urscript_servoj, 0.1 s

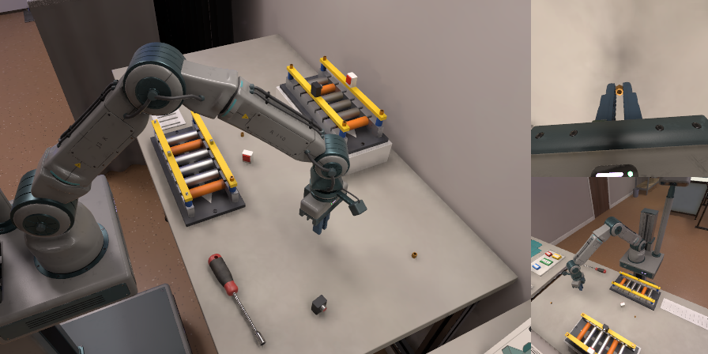R joints 14 40 -10 86 8 54 42, 602 -201 54, 1 0 -100, -92 -38 -1, 9. Torso joints 480. Base. Camera 234 -697 843, 29 63 -72, 91 -41 1
servoj([0.2454, 0.6911, -0.1660, 1.5073, 0.1313, 0.9432, 0.7274])
rq_move(234)
set_torso([0.480])
set_base([0.000, 0.000, 0.0000])

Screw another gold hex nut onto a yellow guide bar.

servoj([0.2891, 0.5911, -0.0669, 1.6192, 0.0459, 0.9305, 0.3704])
rq_move(255)
set_base([0.000, 0.000, -0.0002])
